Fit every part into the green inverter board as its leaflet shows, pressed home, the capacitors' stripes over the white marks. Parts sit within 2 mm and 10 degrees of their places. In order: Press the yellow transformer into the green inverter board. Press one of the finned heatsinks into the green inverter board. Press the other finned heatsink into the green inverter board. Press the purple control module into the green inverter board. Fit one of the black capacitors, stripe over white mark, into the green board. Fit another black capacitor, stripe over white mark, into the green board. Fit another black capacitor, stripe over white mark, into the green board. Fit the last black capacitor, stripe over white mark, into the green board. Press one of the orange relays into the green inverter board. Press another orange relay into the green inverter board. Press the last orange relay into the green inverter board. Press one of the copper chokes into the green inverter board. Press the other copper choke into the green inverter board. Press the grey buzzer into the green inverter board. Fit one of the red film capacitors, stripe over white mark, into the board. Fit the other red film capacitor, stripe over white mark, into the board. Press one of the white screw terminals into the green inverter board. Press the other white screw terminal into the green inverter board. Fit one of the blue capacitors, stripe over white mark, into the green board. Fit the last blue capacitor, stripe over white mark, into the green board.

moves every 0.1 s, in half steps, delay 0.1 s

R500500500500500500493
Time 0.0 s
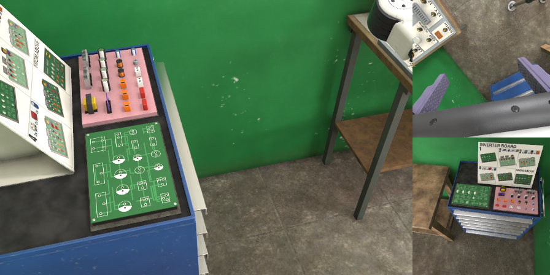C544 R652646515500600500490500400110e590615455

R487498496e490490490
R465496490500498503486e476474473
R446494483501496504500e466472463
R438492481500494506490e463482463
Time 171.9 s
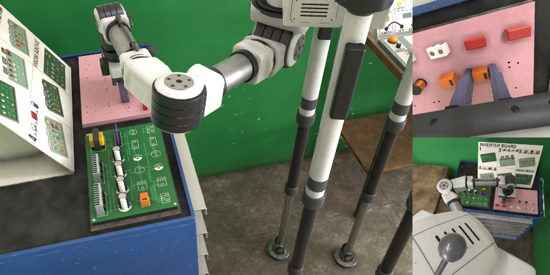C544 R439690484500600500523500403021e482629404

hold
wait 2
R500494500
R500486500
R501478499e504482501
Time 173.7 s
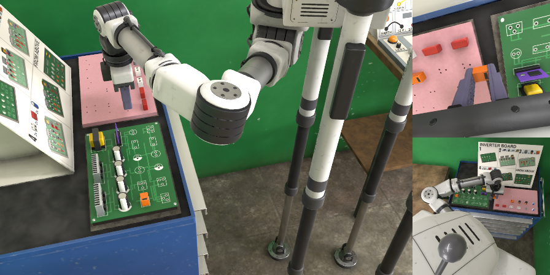C544 R446680461500600500523500403021e504627392

R517500424e569510476
R519502424e571512480
R519500424e571512483
R519500426e564512487
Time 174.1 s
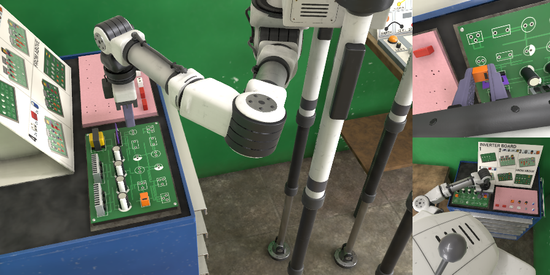C544 R449680445500600500523500403021e519629388

R517500429e558510490
R517500435e552508493
R515500439e551508494
R515498442e545506497
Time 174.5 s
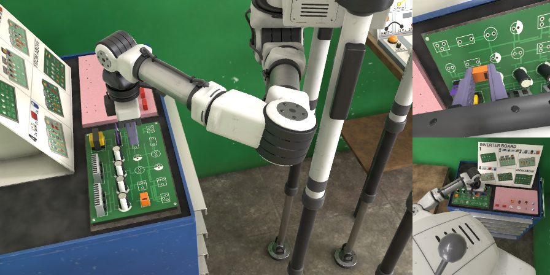C544 R453680431500600500523500403021e530631386

R514500443e541506498
R514500446e538506498
R515500450e534506500
R514500455e530504501
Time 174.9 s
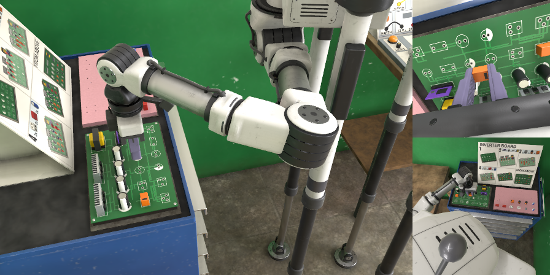C544 R456680420500600500523500403021e538633386

R511500458
R508502463
R508504466
R507508470
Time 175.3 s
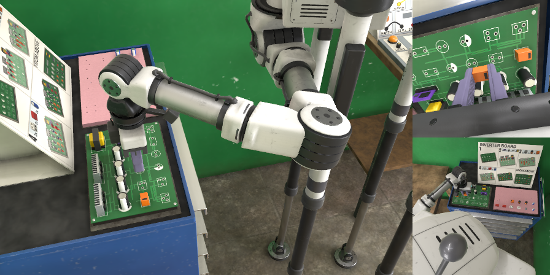C544 R458680412500600500523500403021e543634386

R506510475
R503514480
R503518486
R503518491
